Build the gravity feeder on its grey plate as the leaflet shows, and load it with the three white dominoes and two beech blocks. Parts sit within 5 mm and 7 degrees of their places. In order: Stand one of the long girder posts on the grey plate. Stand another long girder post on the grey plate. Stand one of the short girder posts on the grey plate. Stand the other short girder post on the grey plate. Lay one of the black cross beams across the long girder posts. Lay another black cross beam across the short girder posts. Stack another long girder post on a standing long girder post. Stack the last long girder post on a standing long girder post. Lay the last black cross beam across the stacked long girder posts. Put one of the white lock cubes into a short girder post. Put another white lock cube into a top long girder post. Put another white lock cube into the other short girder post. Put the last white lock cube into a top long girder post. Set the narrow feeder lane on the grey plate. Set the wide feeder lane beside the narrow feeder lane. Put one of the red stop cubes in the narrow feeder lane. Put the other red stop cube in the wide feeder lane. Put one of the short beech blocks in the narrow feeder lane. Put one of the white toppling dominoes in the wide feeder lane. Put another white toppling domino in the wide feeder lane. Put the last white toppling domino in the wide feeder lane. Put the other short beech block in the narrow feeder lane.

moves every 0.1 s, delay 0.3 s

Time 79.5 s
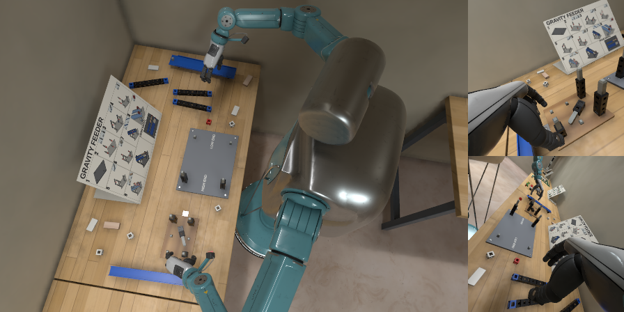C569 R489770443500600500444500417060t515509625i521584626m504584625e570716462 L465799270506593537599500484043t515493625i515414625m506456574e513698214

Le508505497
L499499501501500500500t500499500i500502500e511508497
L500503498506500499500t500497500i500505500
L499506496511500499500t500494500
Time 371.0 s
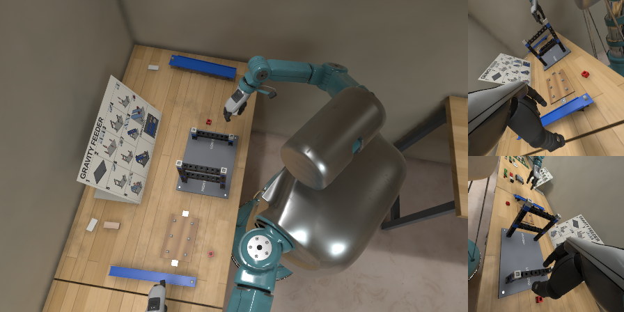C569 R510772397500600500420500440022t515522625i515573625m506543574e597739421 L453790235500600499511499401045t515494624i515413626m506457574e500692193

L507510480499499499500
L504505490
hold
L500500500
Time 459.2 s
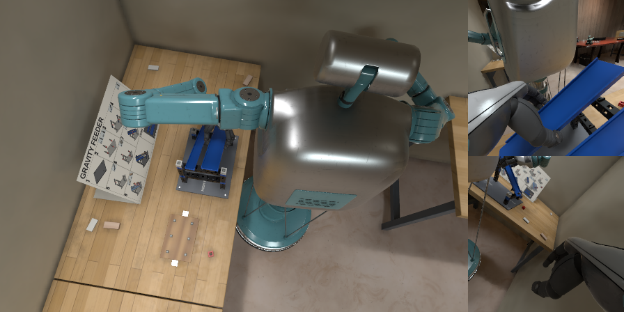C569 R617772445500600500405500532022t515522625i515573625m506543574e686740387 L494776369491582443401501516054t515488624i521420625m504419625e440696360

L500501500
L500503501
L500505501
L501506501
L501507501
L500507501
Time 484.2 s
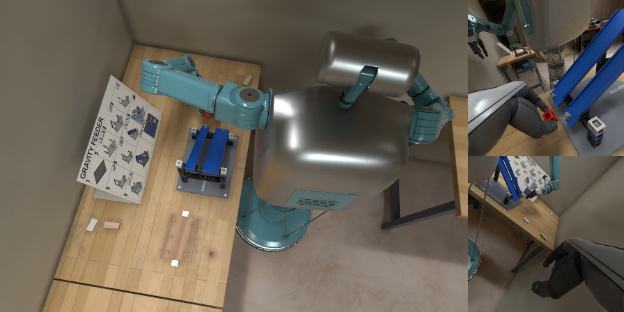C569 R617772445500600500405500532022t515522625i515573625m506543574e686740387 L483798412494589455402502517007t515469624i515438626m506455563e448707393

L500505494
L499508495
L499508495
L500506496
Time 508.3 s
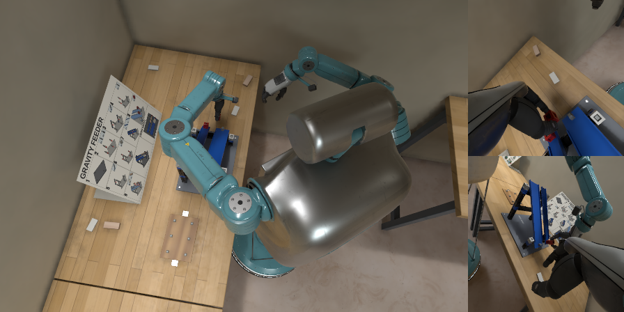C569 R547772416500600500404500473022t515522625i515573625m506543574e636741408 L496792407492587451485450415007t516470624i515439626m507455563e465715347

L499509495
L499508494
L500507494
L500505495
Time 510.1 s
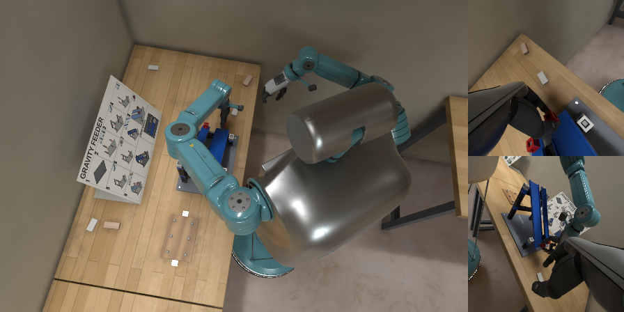C569 R547772416500600500404500473022t515522625i515573625m506543574e636741408 L500800403491586449482448416007t515470624i515439626m507455563e468721348

L499503498
hold
L500503499
hold
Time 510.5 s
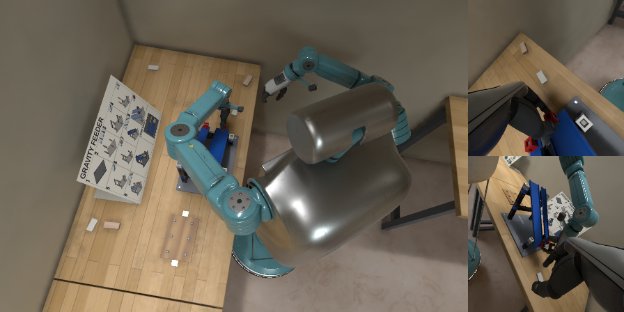C569 R547772416500600500404500473022t515522625i515573625m506543574e636741408 L500801403491586449482448416007t515470624i515439626m507455563e468721347

hold
hold
L499501499500499500500
L499501499501497500500e497497499
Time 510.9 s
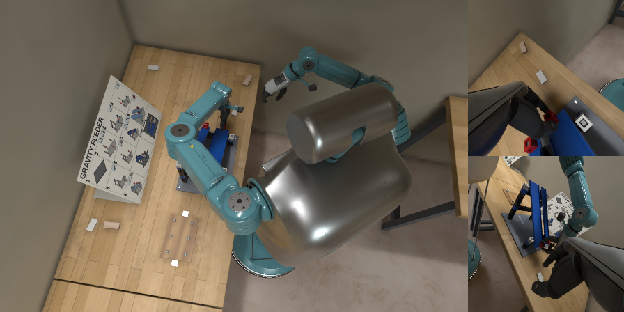C569 R547772416500600500404500473022t515522625i515573625m506543574e636741408 L500801402491586449482448416007t515470624i515440626m507455563e468721347

L499502499501497499500
L499502499501497499500
Lt501492498
L499502499
L499503498
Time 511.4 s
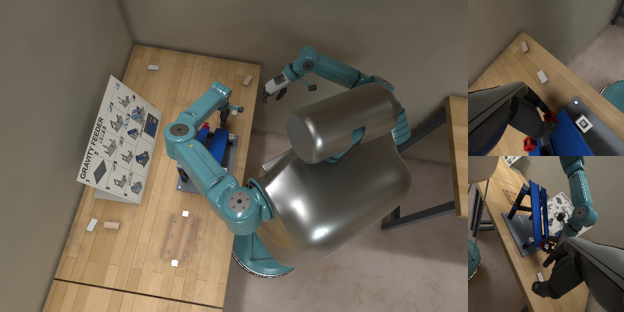C569 R547772416500600500404500473022t515522625i515573625m506543574e636741408 L500801402493586450484449415007t515470624i515440626m507455563e467721347

L499502498
L500502498
L500502499
L500502499
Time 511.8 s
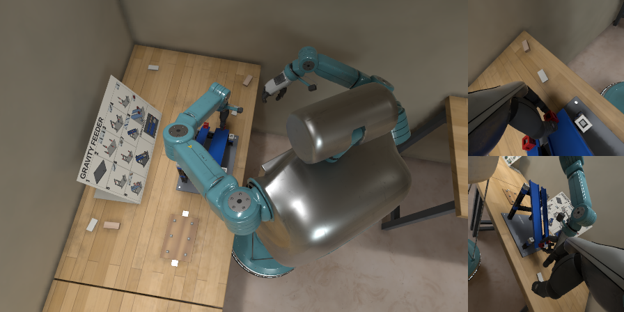C569 R547772416500600500404500473022t515522625i515573625m506543574e636741408 L499802402494586450485450415007t515470624i515440626m507455563e467721346

hold
hold
hold
L500501499
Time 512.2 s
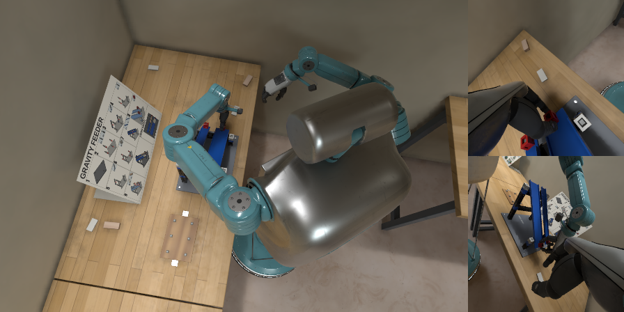C569 R547772416500600500404500473022t515522625i515573625m506543574e636741408 L499803401494586450485450415007t515470624i515440626m507455563e466721346

L500502499
L500502499
L500502499
hold
Lt502492498
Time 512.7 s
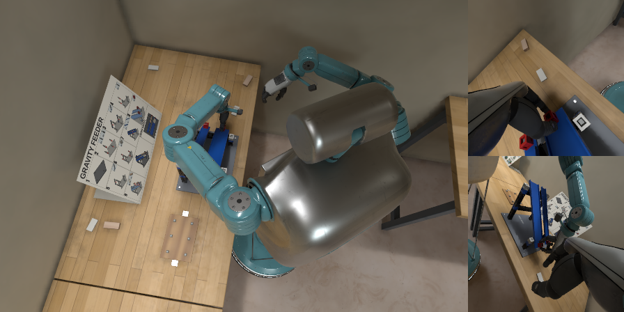C569 R547772416500600500404500473022t515522625i515573625m506543574e636741408 L499804401494586450485450415007t515470624i515440626m507455563e466722346

L500501499
hold
hold
Lt501496499i501504499
Lt500501500i500501500
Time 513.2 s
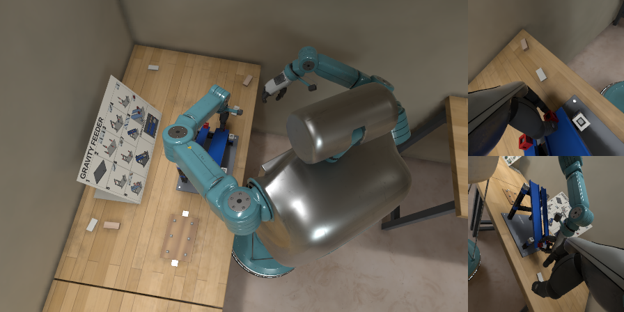C569 R547772416500600500404500473022t515522625i515573625m506543574e636741408 L499804401494586450485450415008t515470624i516439626m507455563e466722346

Li500499500
Lt500501500i500498500
Lt500502500i499498500
Lt500503500i499497500
Lt500508500i499493500m500501504
Li500494499
Lt500507500m500502505
Lm499500506
L500500500t501504500m499500506
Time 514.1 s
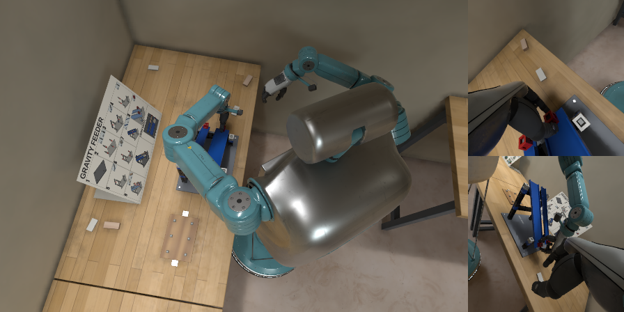C569 R547772416500600500404500473022t515522625i515573625m506543574e636741408 L499804401494586450485450415014t515474624i515435626m507456564e466722346

L500499501m500499505
L500497502t500498500i500501500
L500495504t500492499i501505499m500499500
L501494505t500491499i501506499m500500497
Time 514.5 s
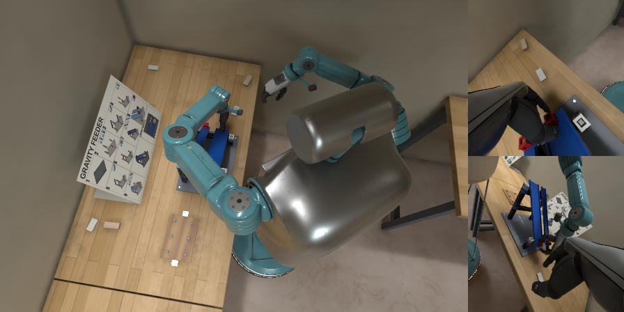C569 R547772416500600500404500473022t515522625i515573625m506543574e636741408 L499804401494586450485450415021t515479624i515430625m506457571e466722346

L501494504t500499500i500498500m500500501
L501493504t500503501i499495501
L501492505
L501491506t500504501i500496501
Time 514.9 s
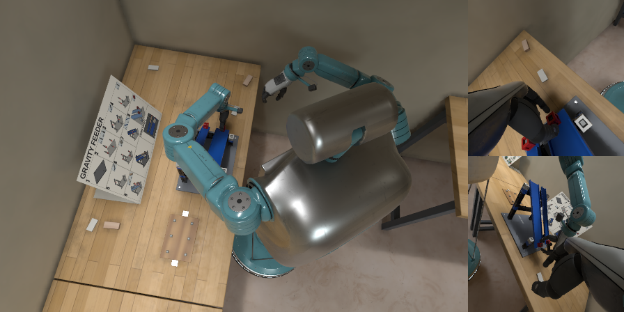C569 R547772416500600500404500473022t515522625i515573625m506543574e636741408 L499802402494586450485450415014t515474623i516434624m506456572e467721346

L501490507t500503500i500497500
L501490507t500503500i500497500
L501492506t500502500
L500495503
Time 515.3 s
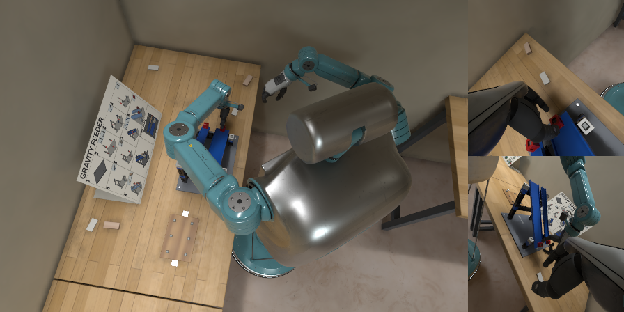C569 R547772416500600500404500473022t515522625i515573625m506543574e636741408 L500799404494586450485450415020t515477624i515429626m507456574e467720348

L500498501
hold
hold
L494496499501500500500
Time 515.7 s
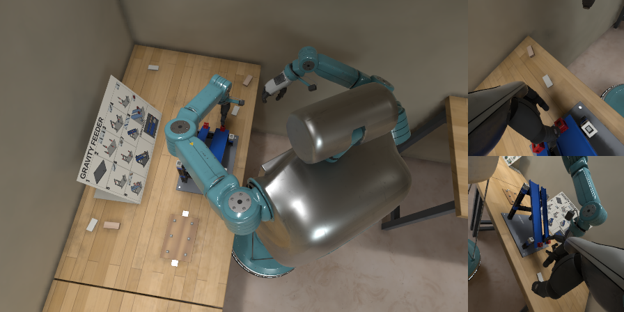C569 R547772416500600500404500473022t515522625i515573625m506543574e636741408 L500796406494586450485450415024t515480624i515426625m507456574e468718349

L486492498502500500500t500501500i500499500
L478486497504500500500
L472482496505500499500t500502500i500498500
L468481495505499499500t500501500i500499500e476486481
L467481495505499499500t500501500i500499500
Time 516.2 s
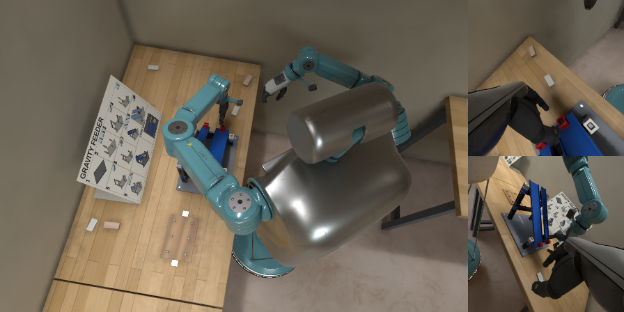C569 R547772416500600500404500473022t515522625i515573625m506543574e636741408 L498794406494587451485451414024t515480625i515426625m507456574e466717347

L467482495505500500500
L468483495506500500500t500501500i500499500
L468486490506500500500
L467489483507499500500t500502500i500499500
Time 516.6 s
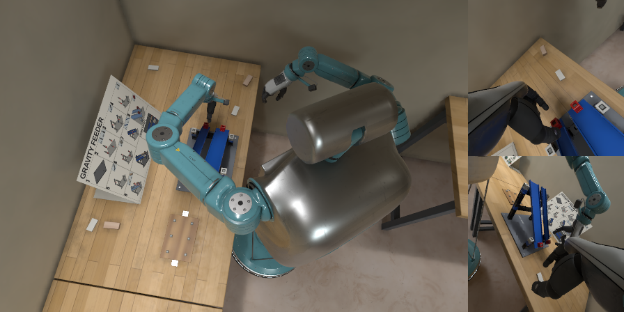C569 R547772416500600500404500473022t515522625i515573625m506543574e636741408 L485787405495591458485458411026t515482624i515425626m507456574e456712340

L465493475510498499500i500499500
L464496468512498499500t500502500i500498500e476495446
L464498465512498499500
L464497466512498499500t500502500
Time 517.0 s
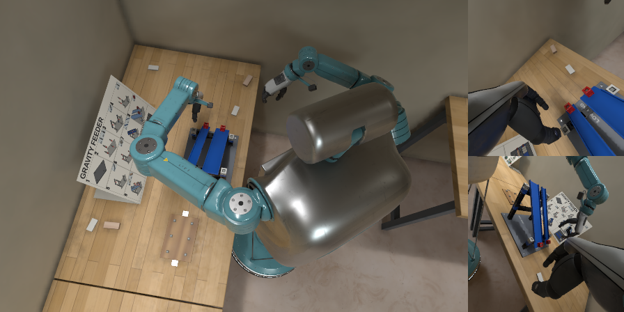C569 R547772417500600500404500473022t515522625i515573625m506543574e636741408 L471781402496594467485466407028t515483624i515424626m507456574e447709329

L464497466512497500500i500499500
L465497465512497500500i500498500
L470499463510496499500i500499500
L476501461508495499500t501502500i500498500
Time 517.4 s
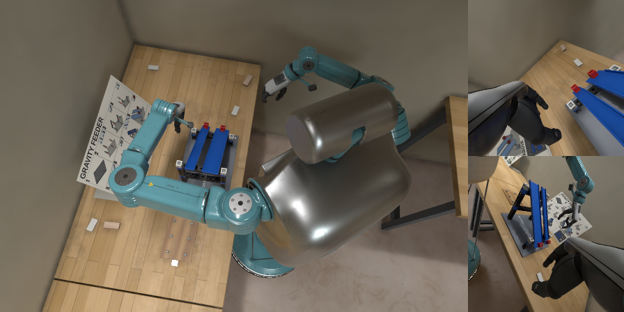C569 R547772416500600500404500473022t515522625i515573625m506543574e636741408 L456779389498599484488484402031t515484624i515422625m507456574e438708306

L482503457505492500500i500499500
L487504453502489500500t500502500i500498500
L490504451500488500500
L491504450499489500500t500502500i500498500
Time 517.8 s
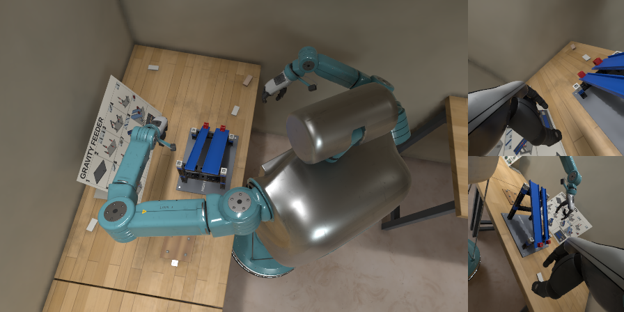C569 R547772416500600500404500473022t515522625i515573625m506543574e636741408 L443779375500600499493499400033t515486624i515420625m507456574e436707284

L491504450499489500500
L492504451500488500500t500502500i500498500
L493505452500488500500i500499500
L492506453500488500500t500502500i500498500
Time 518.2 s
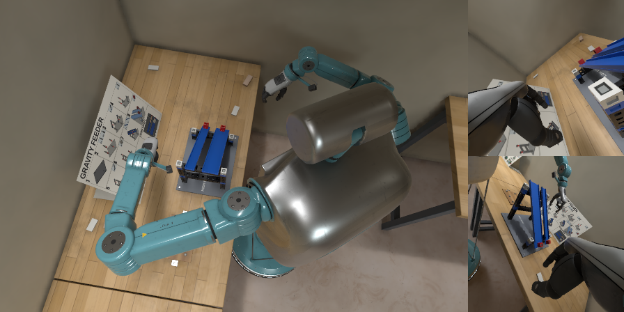C569 R547772416500600500404500473022t515522625i515573625m506543574e636741408 L437780355499600501509501400035t515488625i515418625m507456574e440703265

L491507458499487499500e517491474
L490508464499486499500t500502500i500498500
L489508469500485500500
L488508469500485500500t500503500i500498500
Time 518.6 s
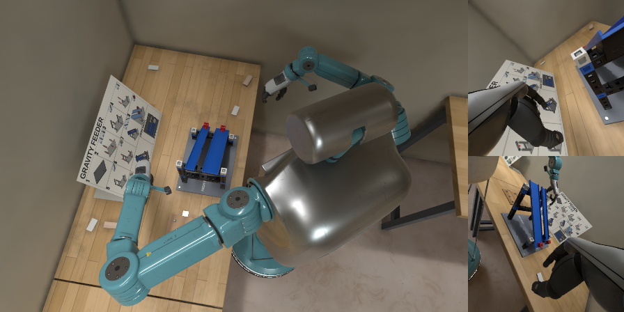C569 R547772416500600500404500473022t515522625i515573625m506543574e636741408 L433782335499600501527501404038t515490625i515417625m507456574e447696250

L488507470500484500500t500502500i500498500
L488506470500484500500t500503500i500497500
L487506471500484500500i500498500
L487506470499485500500t500502500i500498500
